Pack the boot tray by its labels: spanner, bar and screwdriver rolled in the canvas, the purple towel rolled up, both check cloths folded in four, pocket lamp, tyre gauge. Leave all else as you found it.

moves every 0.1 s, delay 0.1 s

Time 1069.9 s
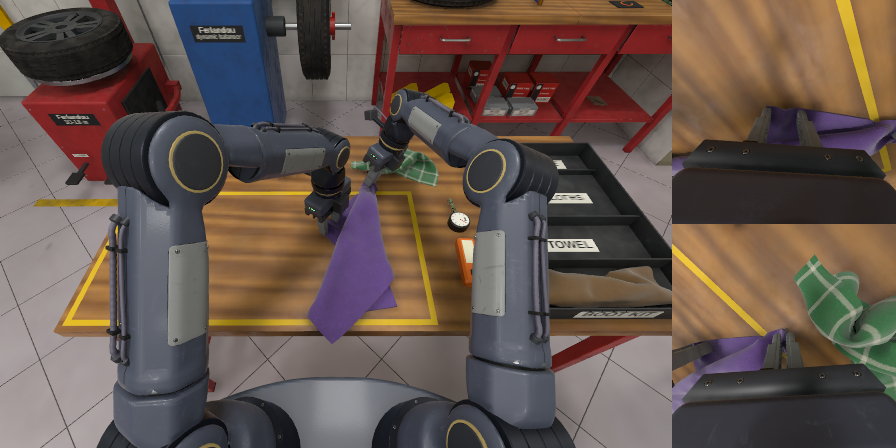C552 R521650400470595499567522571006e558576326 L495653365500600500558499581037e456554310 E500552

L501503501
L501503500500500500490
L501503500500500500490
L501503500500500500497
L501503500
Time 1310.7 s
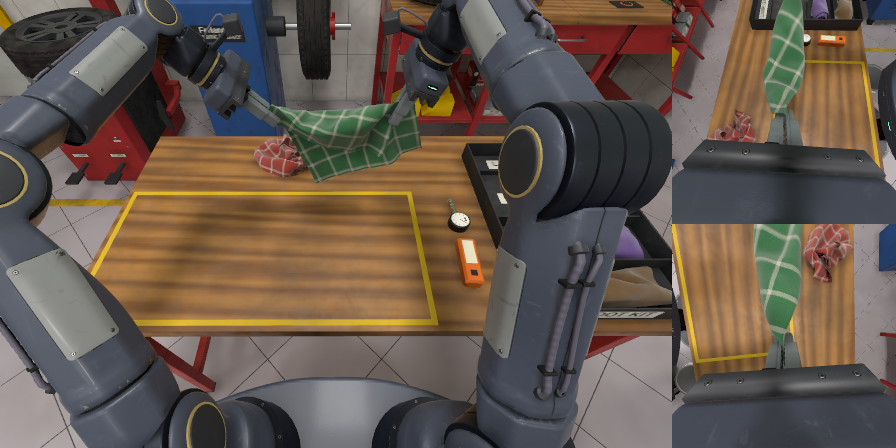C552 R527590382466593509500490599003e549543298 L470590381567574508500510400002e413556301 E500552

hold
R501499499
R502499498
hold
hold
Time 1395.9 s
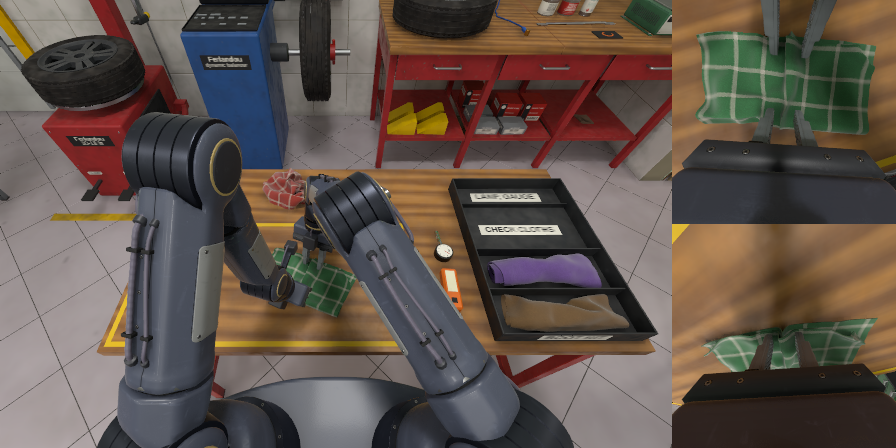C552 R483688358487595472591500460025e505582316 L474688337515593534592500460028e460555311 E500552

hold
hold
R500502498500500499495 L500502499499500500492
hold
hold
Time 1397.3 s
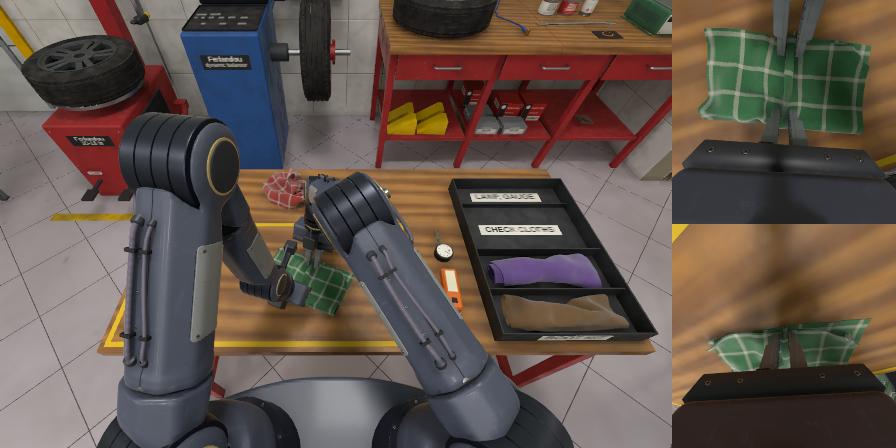C552 R483687358488595472591500460013e505582316 L474688337515593533592499460012e460555311 E500552

R501501499500500500496 L500501499500500500491
hold
hold
hold
hold
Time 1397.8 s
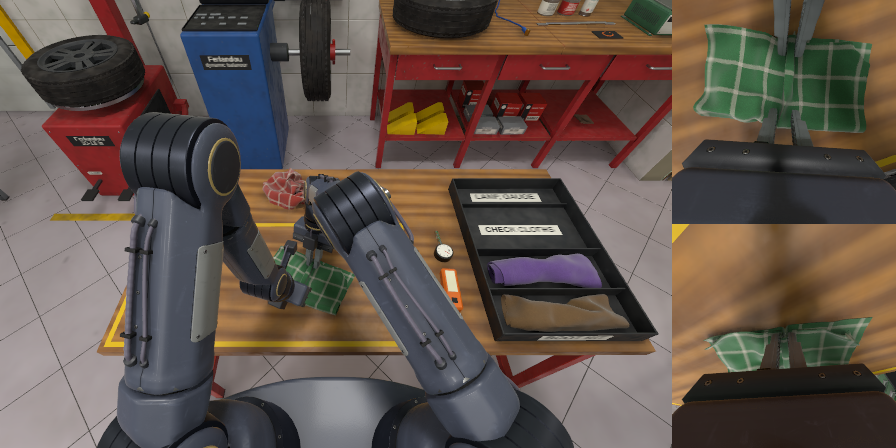C552 R483687358487595472591500460011e505582316 L474688337515593533592499460013e460555311 E500552

hold
R500501499500500500494 L500500499500500500497
R500500498500500500494
R501500498500500500494
hold
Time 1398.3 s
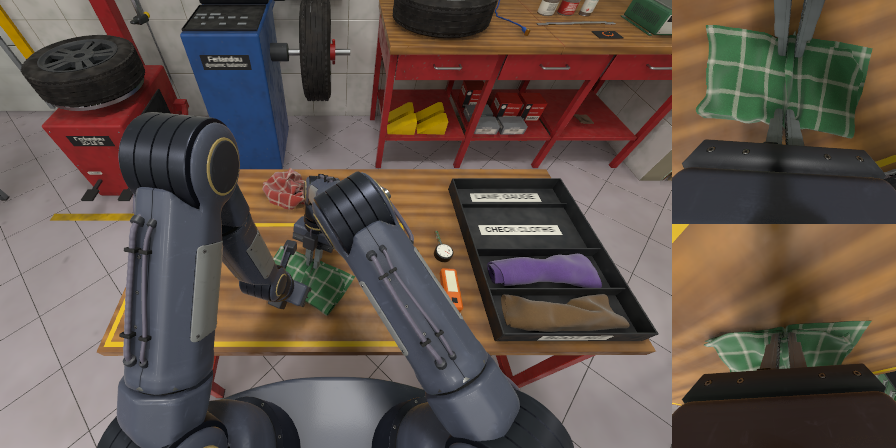C552 R483687358487595472591500460011e505582316 L474688337515593533592499460004e460555311 E500552

hold
hold
hold
R500500499
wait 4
R500500499500500500515
R500500499500500500505
hold
hold
hold
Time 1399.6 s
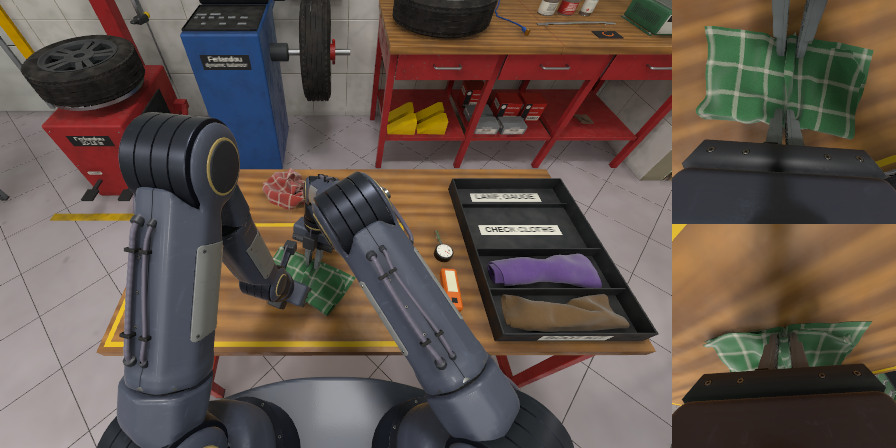C552 R483687358488595471591500460022e505582315 L474688337515593533592499460004e460555311 E500552

hold
hold
R501500499
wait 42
R501500499499500496500
R502499499496500489500
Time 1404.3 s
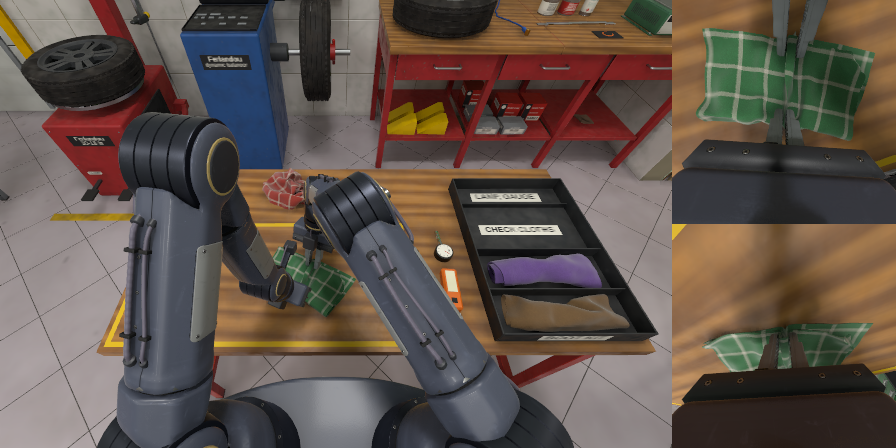C552 R483687358488595471591499459015e505582316 L474688337515593533592499460004e460555311 E500552

R502499498493500485500
R502499498492500483500
R502500498494500487500
R501501498497500493500
hold
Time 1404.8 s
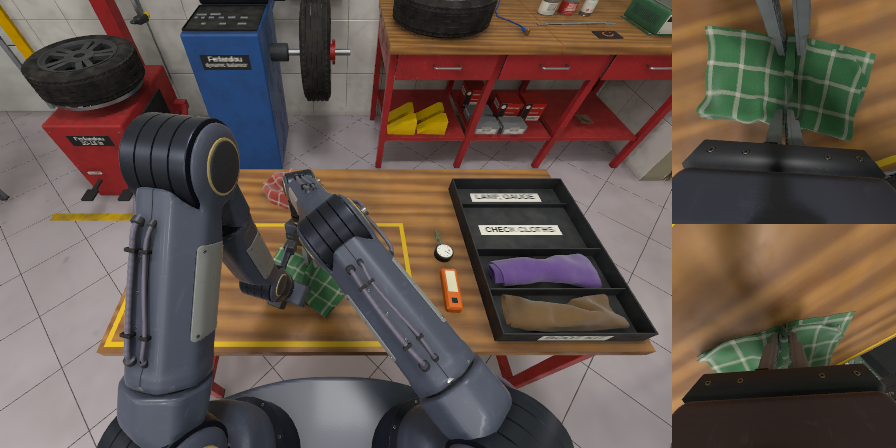C552 R484687358510592462588474461015e499593316 L474688337515593533592499460004e460555311 E500552

hold
R501500498502500504505
R501497498504500509512
R499495498505500511500
R498494500505500512516
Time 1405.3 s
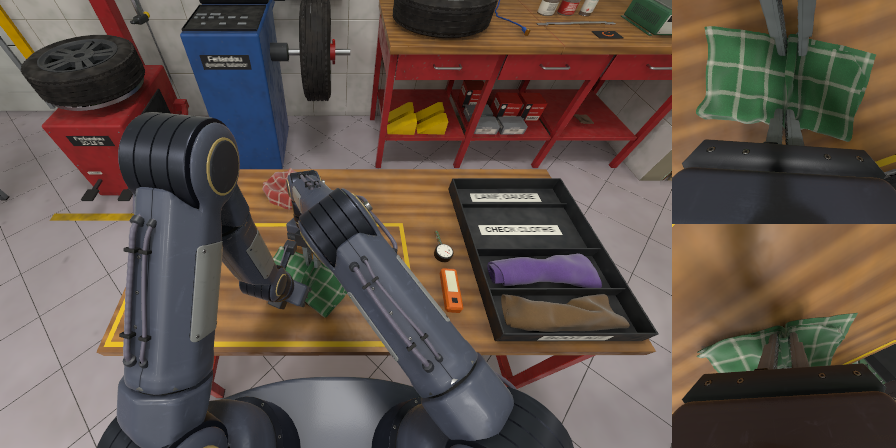C552 R484686357505593464590480461016e500589315 L474688337515593533592499460004e460555311 E500552

R497494501505500512500
R498495501505500510500
R498496500503500506500
hold
hold
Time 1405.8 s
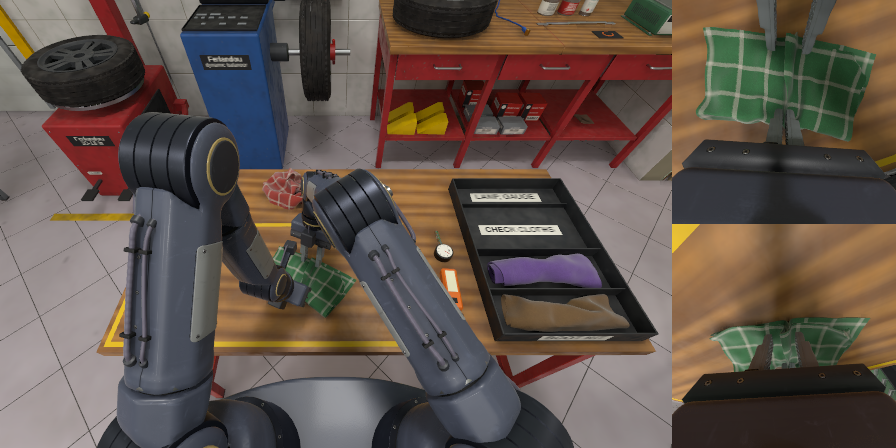C552 R482684358488595472592500460032e505580315 L474688337515593533592499460004e460555311 E500552

R501500499
R501500499500500499497
R501502498497500494500
R502504497495500489490
R503505497494500487500
R503504497495500487493
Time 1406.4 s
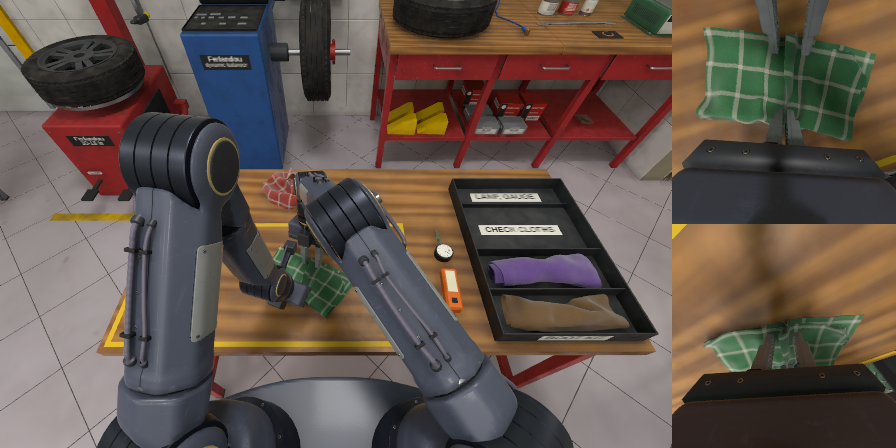C552 R483685357499594467591487460022e503584315 L474688337515593533592499460004e460555311 E500552

R503504498496500490500
R502503499497500493493
R502502499
R502502499499500499500
hold
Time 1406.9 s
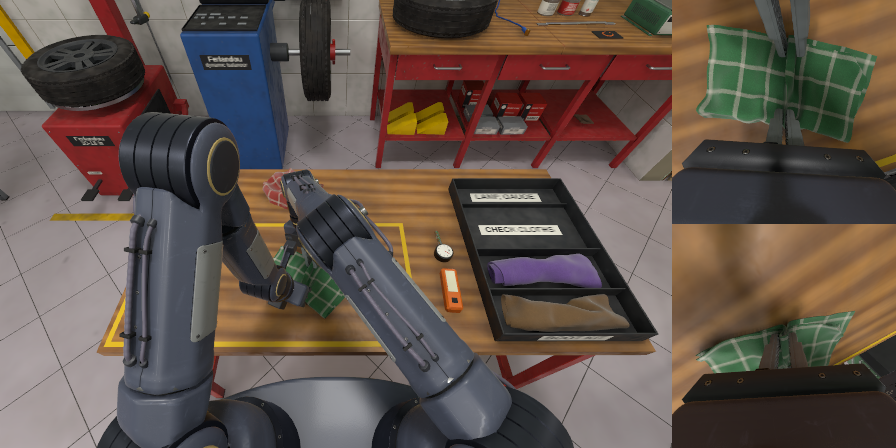C552 R483687357511592462588473461014e499593316 L474688337515593533592499460004e460555311 E500552

R502502499500500500493
R502502498500500500493
R501502498500500500495
R501502498500500500495
R501502498500500500495
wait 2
R501502499503500506500
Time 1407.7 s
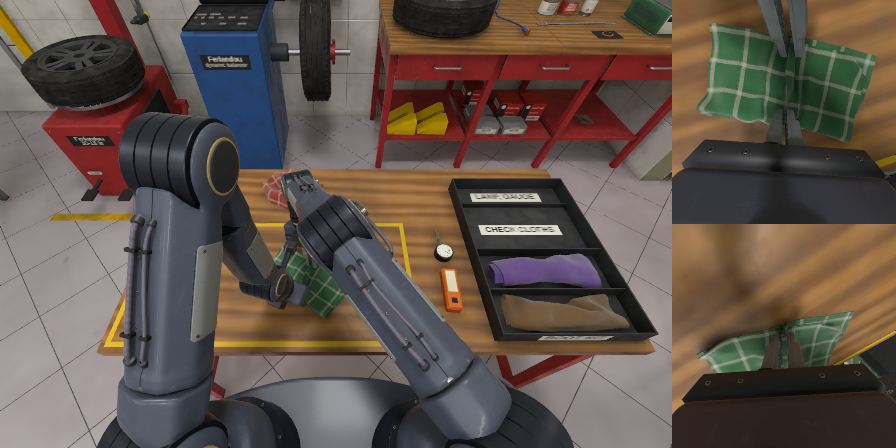C552 R483687357511591461588473461009e499594316 L474688337515593533592499460004e460555311 E500552

R501502499506500512500e505478497
R501501498507500515500e509475497
R501500499507500515500
R501499499507500515500
R500499499506500515500
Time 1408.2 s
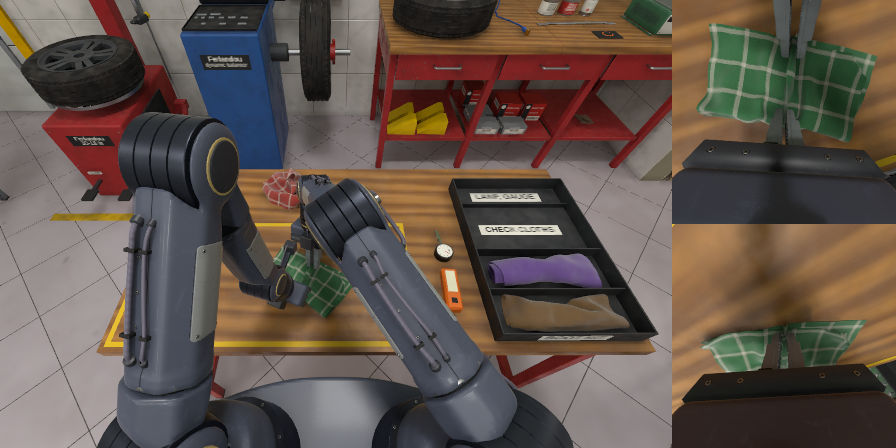C552 R484687357495595469591491460009e503583315 L474688337515593533592499460004e460555311 E500552

R501499499506500515500
R501498499507500514500
R501498499507500514500
R500499499506500515500
R501499499506500515500
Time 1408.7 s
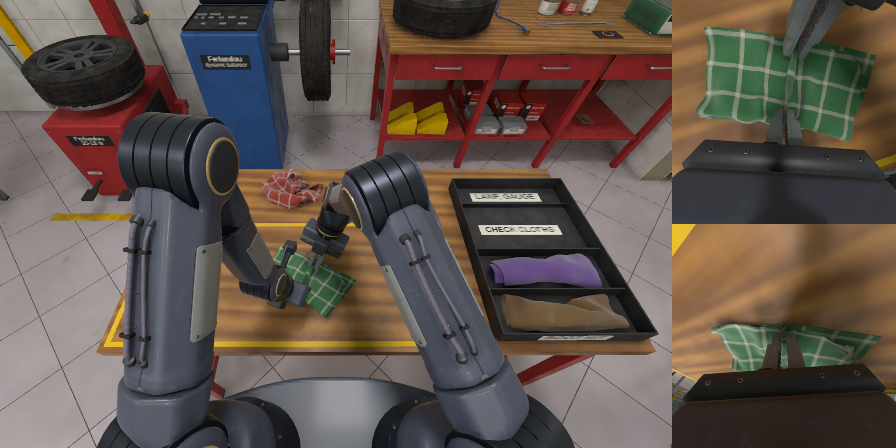C552 R484687357466592482589524461009e516573318 L474687337515593533592499460004e460555311 E500552

R501500499506500514500
R500500499504500509500
hold
hold
hold
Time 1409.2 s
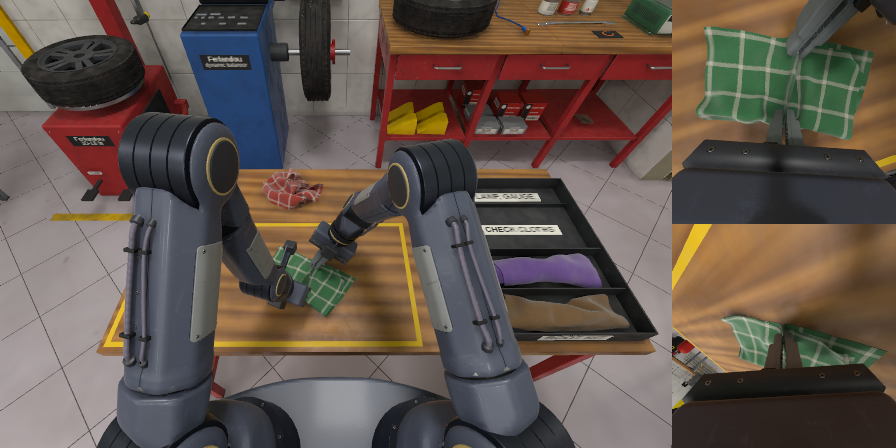C552 R484686357449585489582544464004e530571322 L474688337515593533592499460004e459555311 E500552

R500501499500500500490
R500500499500500499500
R500499499499500498500 L500498499
R499498499498500496500 L500496499
R499494500497500494500 L501492498
R498490499496500492500 L501490498
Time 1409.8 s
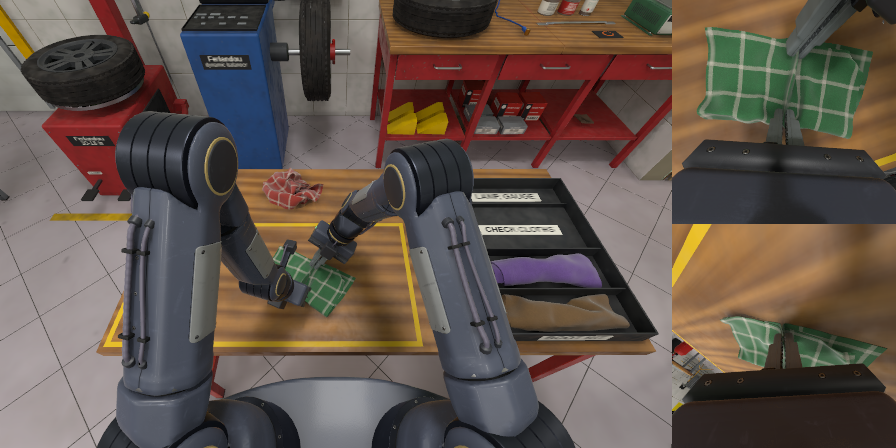C552 R484686357451586488583542464004e528571321 L474687337515593533592499460004e459554310 E500552

R499489499496500491500 L500488499
R499488500497500491500 L500485500
R500486500496500491500 L501484499
R500484499496500491500 L502483498
R501483499496501492500 L501482499
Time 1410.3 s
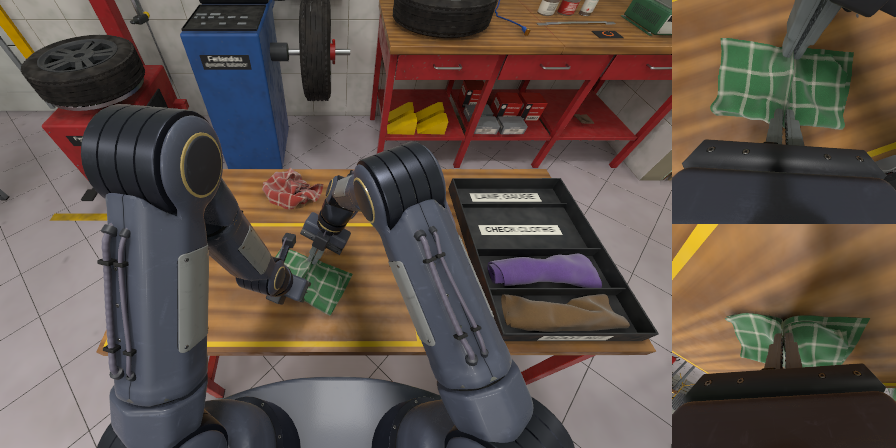C552 R483681357464592482588527461004e518569315 L474681337515593533592499460004e458548304 E500552

R502481499497501492500e486497491 L500480500500501501500
R502478500497501493500e488496491 L501478500500502501500
R503474501497502493500 L502475500500503500500
R504473501496503493500 L502473501
R503473501497503493500 L502472502500502500500
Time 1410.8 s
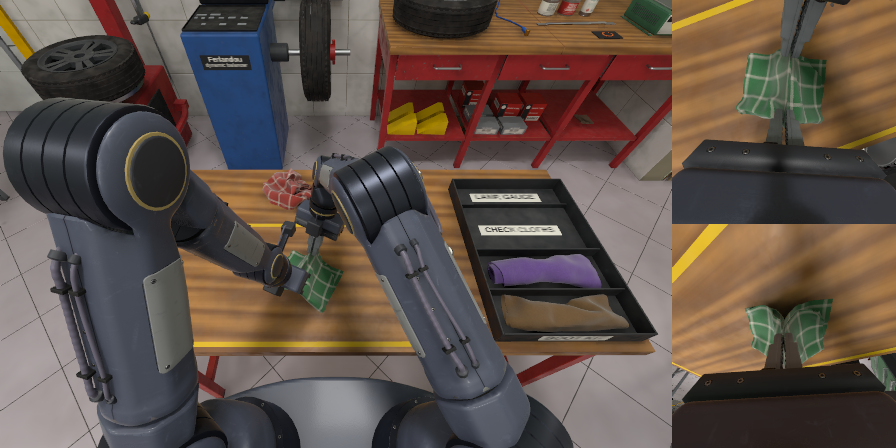C552 R484669357479595476590509458004e511567310 L474669337516593533591500458004e454541293 E500552

R504475502498503495500 L503475502500504500500
R505476503498505497500 L503477504500505500500
R509478504499506498500 L505478507500506500500
R512479505500507500500 L507479508500507500500
R513481505500507500500 L508482509500507500500
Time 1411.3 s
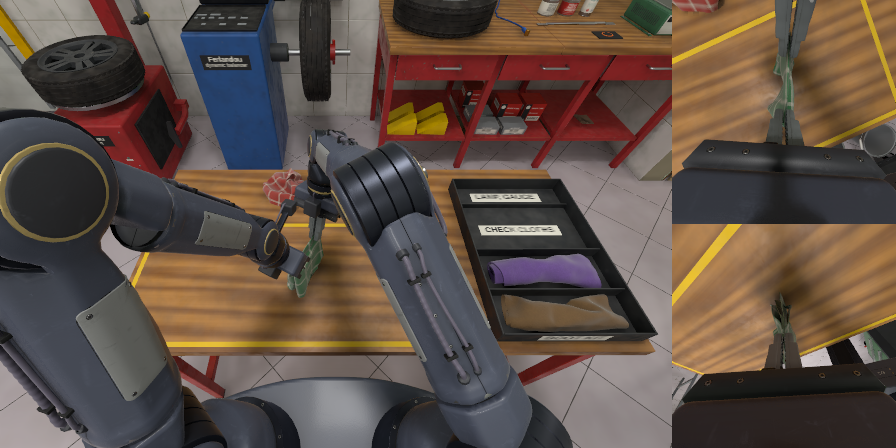C552 R487655359485595473587500450004e512563307 L476655340518593531587499451004e447535282 E500552

R513484505500506500500 L508484509500506500500
R510489503500504500500 L507489506500504500500
R508493502500503500500 L505492504500503500500
R505496501
hold
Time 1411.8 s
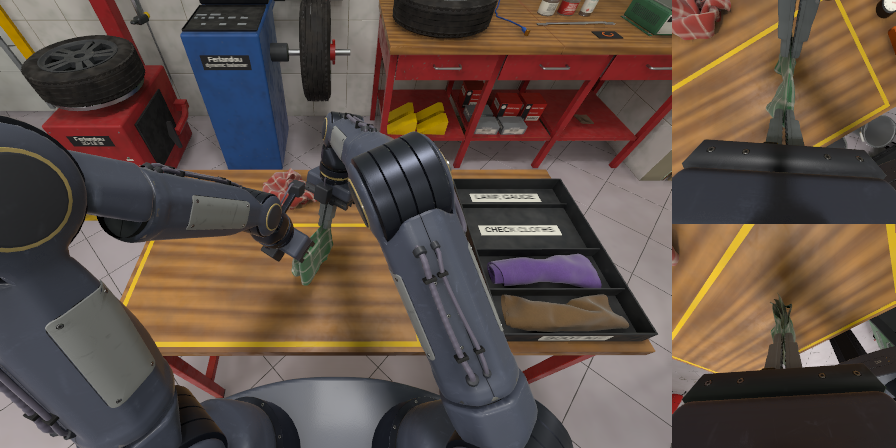C552 R492648362482595475581500442004e516559307 L479648344521593529582499442004e443535280 E500552

hold
hold
hold
hold
hold
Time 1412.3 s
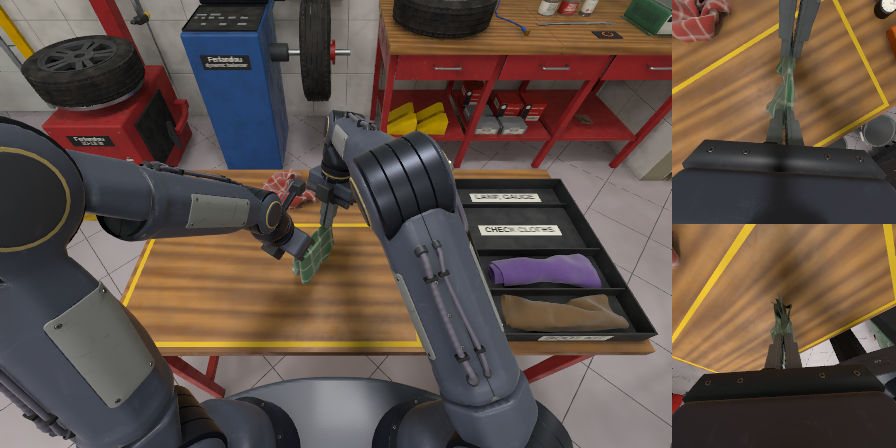C552 R493648362482595475581500442004e517559307 L479648344521593529581499442004e443535280 E500552

hold
hold
hold
hold
hold
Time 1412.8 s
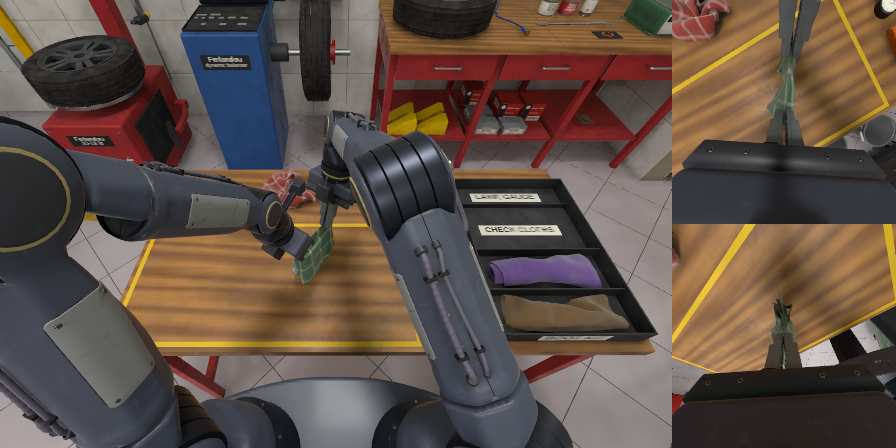C552 R493648362482595475581500442004e517559307 L479648344521593529581499442004e443535280 E500552

R507498502501501501500 L506498503501501501500
R515498506502503502500 L513497508502503503500
R524497511503505503500 L520496513504505504500
R528496513504506504500e516495503 L525496515505506504500
R530496514505506505500e518495503 L528496517505506505500
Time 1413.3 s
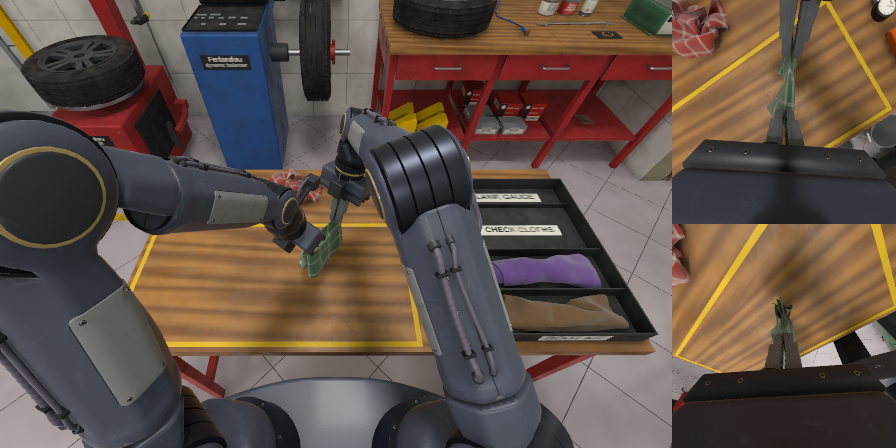C552 R500647366477595479578505437004e521558307 L486647349519593532578505438004e448535282 E500552

R531496514505506505500e520495503 L529496518505506505500
R531496514505506505500 L528496517505506504500
R530497514505506504500 L528496516505506505500
R530497514505506504500 L528497517505506505500
R531497514505507505500 L528497517505506504500
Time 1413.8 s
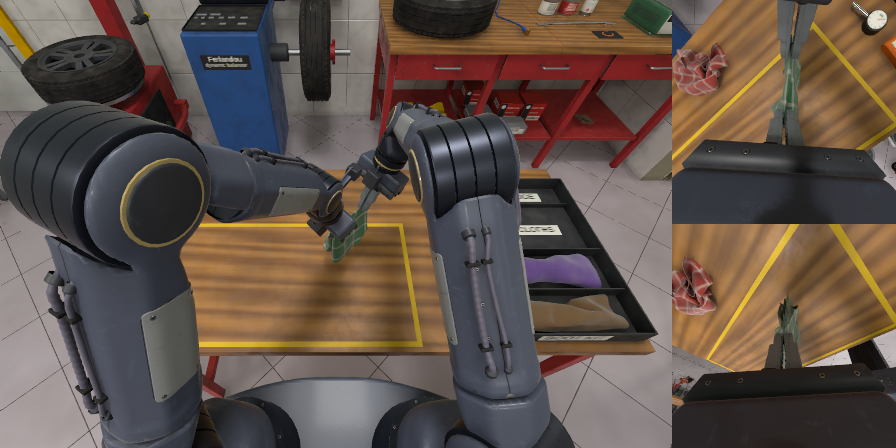C552 R517645375467594491569518430004e531555309 L501645359514591538569518430004e462538286 E500552

R531497513505507505500 L527497517505506504500
R530497512505506505500 L527496517505506505500
R530497513505506504500 L528497517505507505500
R530498514505506504500 L528498517505507504500
R530498515506506504500 L529498518506506504500
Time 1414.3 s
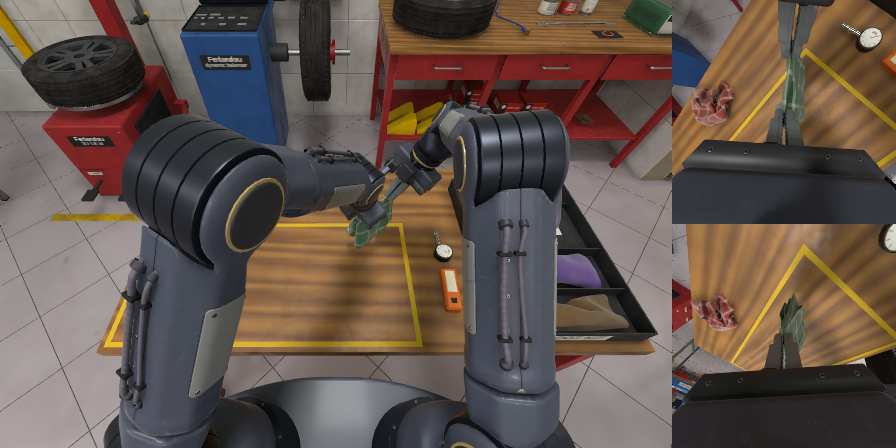C552 R534644382458591504558530425004e543554311 L516644369511589544558530425004e475543289 E500552

R530499515506507504500e517505505 L529498519507506503500
R530499514506507503500e516506505 L528498519507506503500
R531499514507507503500e518506504 L529499519507507503500
R531499513507506503500e519506504 L528499517506507503500
R532499514507507503500e520507505 L528499517506507503500
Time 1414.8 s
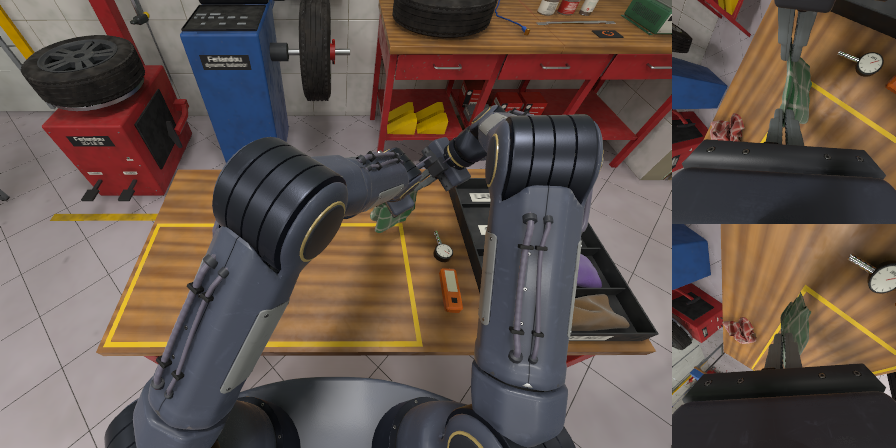C552 R551644391454586520546543422004e554556313 L533643380511584553546543422004e487551293 E500552

R531499514507507503500e520509505 L528499517507506503500
R531499514507506503500e520510505 L528500518507506503500
R531499514506506503500e520510506 L528500518507507503500
R530499513506507504500e519511505 L528500518507507502500
R527499511506506503500 L525500516506506502500
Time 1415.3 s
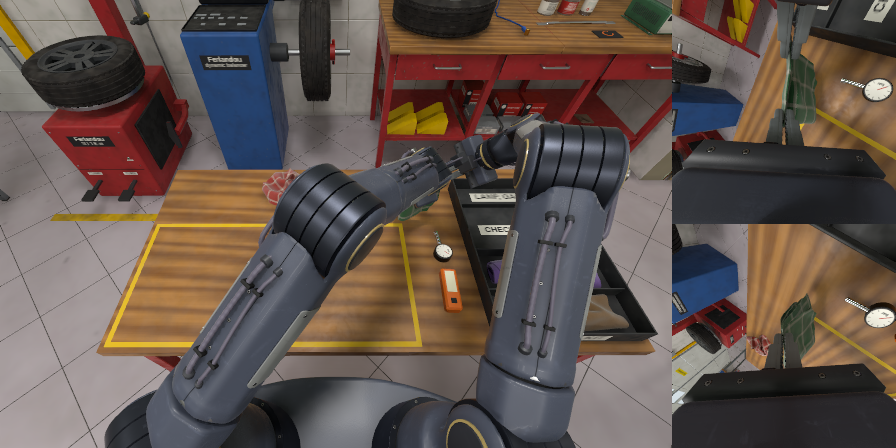C552 R569644400452580536534555423004e565561315 L549644391513578561534555423004e497563297 E500552

R523499510505505502500 L521499515505505502500
R517499508504504502500 L516498511504504502500
R512499505503503501500 L511499508
R506498501 L505499503502501500500
R501498500
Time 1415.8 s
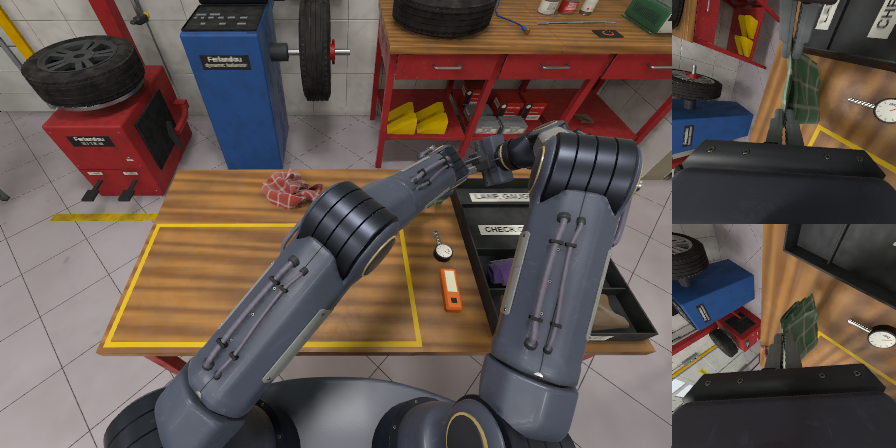C552 R579644404452575545526561425004e571565316 L558644398515574565526561425004e502573302 E500552

hold
hold
hold
hold
R498499498 L498499499
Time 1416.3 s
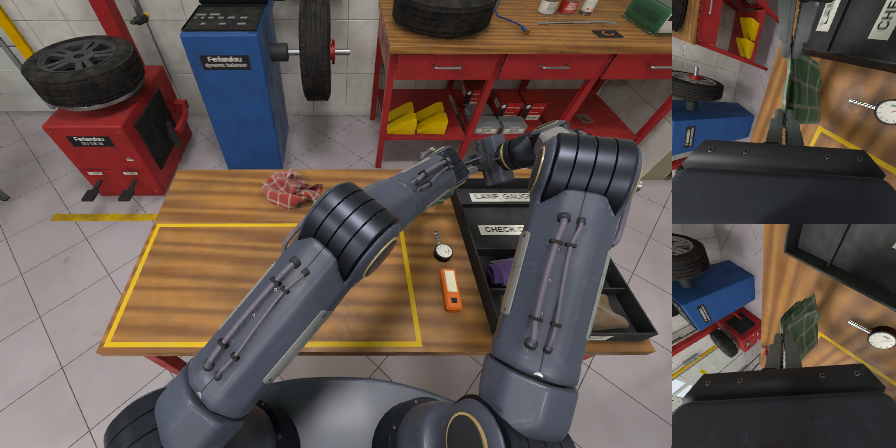C552 R580644404452575545526561425004e572565317 L559644397515573566526561426004e503573301 E500552

R497498498
R497498499
L498499499
hold
hold
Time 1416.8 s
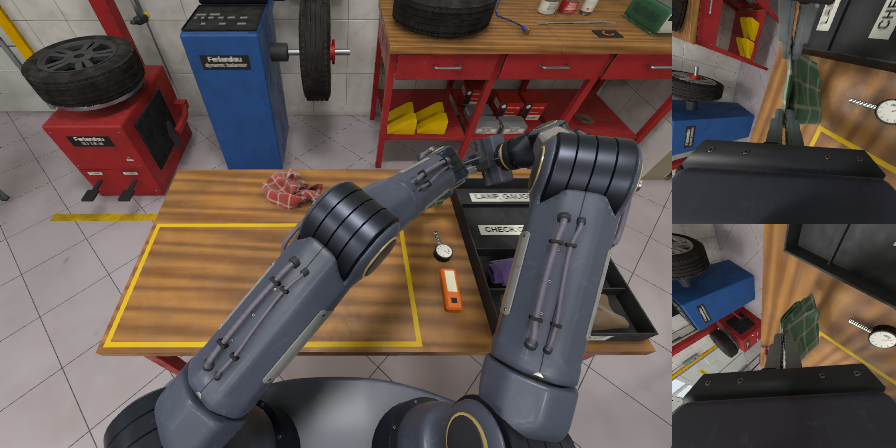C552 R579644404452575545526561425004e571565316 L558644398515574566526561426004e503573301 E500552

hold
hold
hold
hold
hold
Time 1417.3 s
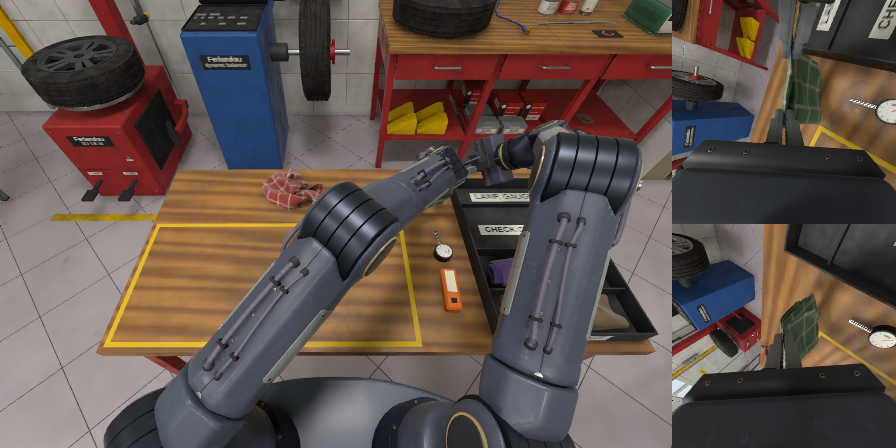C552 R579644404452575545526561425004e571565316 L558644398515574566526561426004e503573301 E500552

B501499498
B507493488
B517484472
R503501501500500501500 B526475456
L502501501 B532467444
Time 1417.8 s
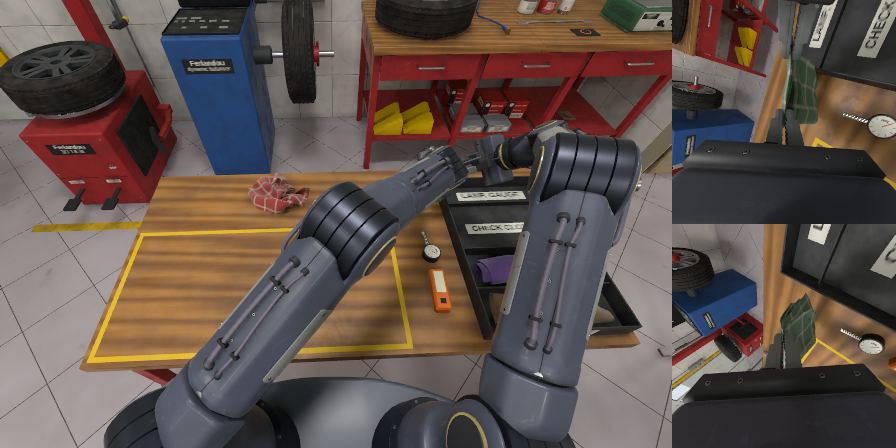C552 R580644405452575545526561425004e570565317 L559643398516573566526562426004e501573301 E500552

B535463438
B535464438
B533465440
B528471450
B519481466
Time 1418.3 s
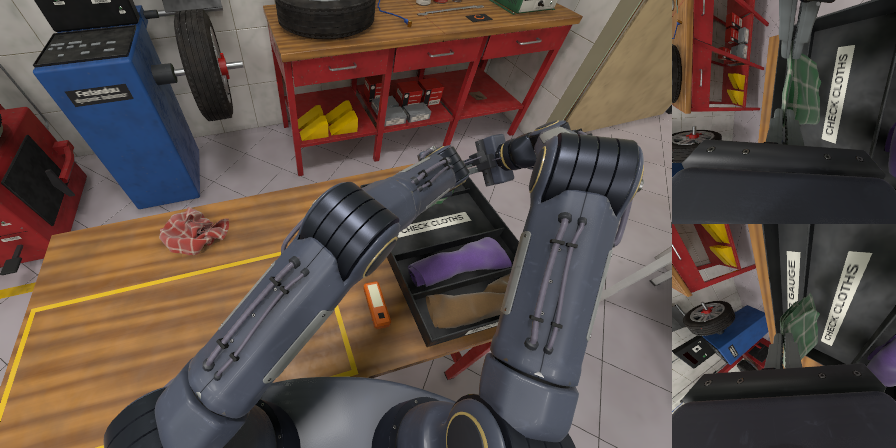C552 R579644404451575545525562425004e568565316 L558644397515574566526561425004e499573299 E500552

B509491483
hold
hold
hold
hold
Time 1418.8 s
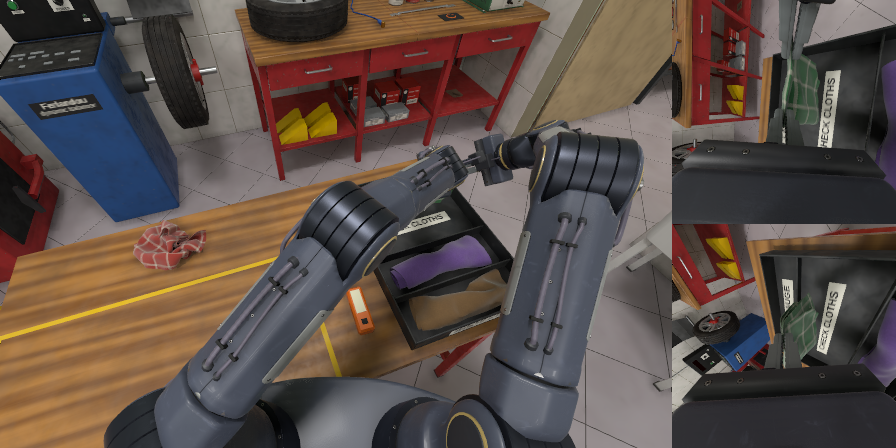C552 R579643404452575545526562426004e572565317 L558643398515573566526562426004e503572301 E500552

R500500499
hold
hold
hold
hold
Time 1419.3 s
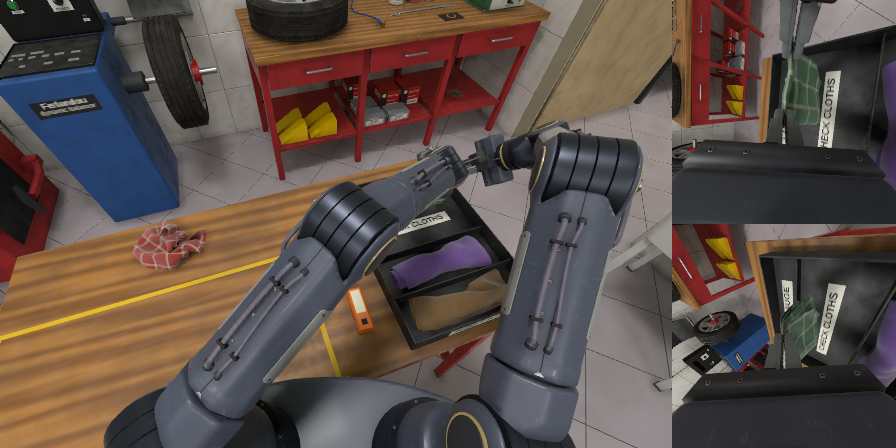C552 R579644404452575545526562425004e572565317 L558644398515573566526561426004e503573302 E500552

hold
hold
hold
hold
hold
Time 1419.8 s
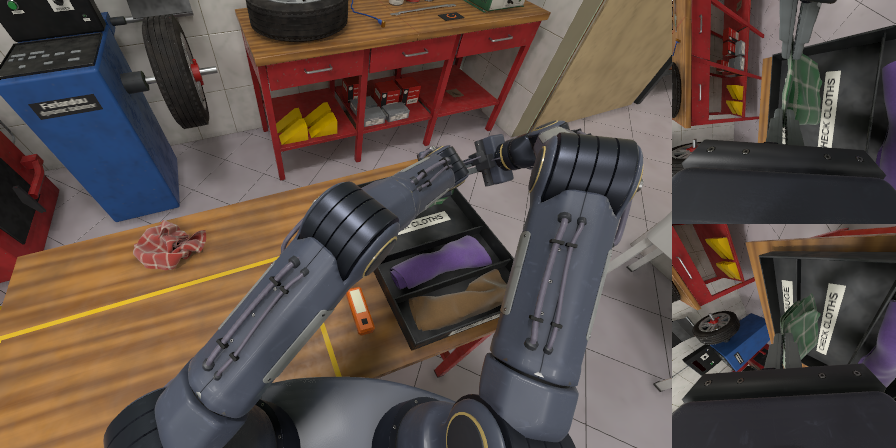C552 R579644404452575545526562425004e572565317 L558644398515573566526561426004e503573301 E500552

hold
hold
hold
hold
R497499503 L497499503
R495499508501500500500 L495499509501500500500
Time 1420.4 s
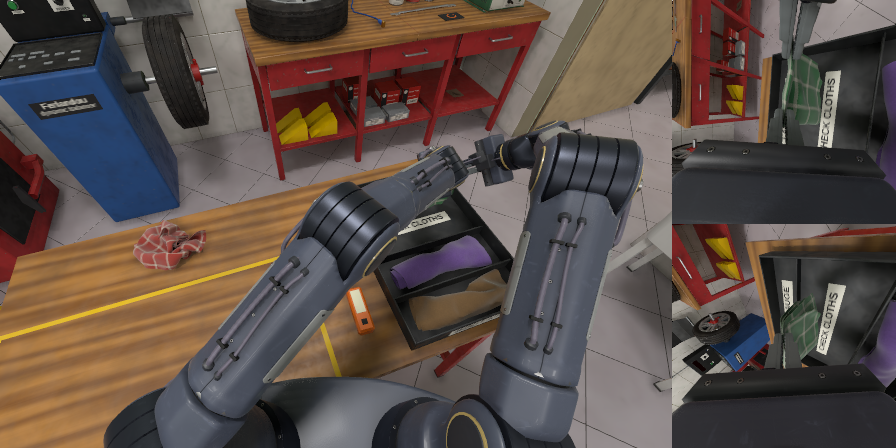C552 R579644404452575545526562425004e572565317 L558644398515573566526562426004e503573302 E500552

R493501514 L493501514
R493501518502500501500 L493502517502500500500
R493503519503500501500 L492503519502499501500
R493504518 L492504519502499501500
R493505517502500501500 L493504518502500500500
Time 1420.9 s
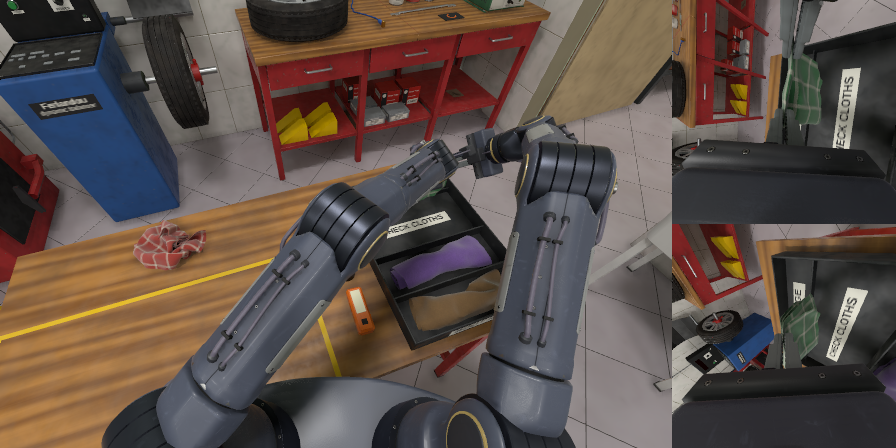C552 R576646414451573547525564427004e571571321 L555645407514572568526564427004e501578307 E500552

R492505518 L492506517502500500500
R492506518502500500500 L492507517502500500500
R493508517502500500500 L493508517502500501500
R493510516502500501500 L493509516
R494512514 L494512514501500500500
